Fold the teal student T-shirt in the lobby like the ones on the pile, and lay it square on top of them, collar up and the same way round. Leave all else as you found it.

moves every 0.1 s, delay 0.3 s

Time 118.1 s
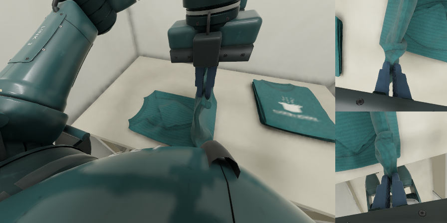C552 R521542297517598495594482469006e581485271 L539542345517598494407518531007e461511328 E520552

R510500500500503500500 L515500498500503500500 B497503515
R508500499500503500500 L513500498 B498502513
R507500499 L511500498500502500500 B498501511
R507500499500501500500 L509500498500502500500 B498501509
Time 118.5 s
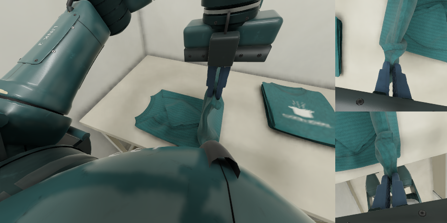C552 R526542297516598494592482464006e586486269 L547542344516599494408517536007e470510326 E520552

R505500500500501500500 L506500498 B498501507
R503500500500501500500 L504500499 B499501504
L502500500 B500501502
L501500500500501500500
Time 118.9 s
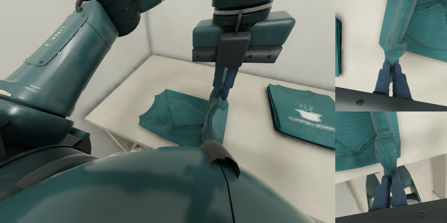C552 R529542296516598494591483462006e588486267 L551542343516599493409517538007e474510325 E520552

hold
hold
hold
R500500500
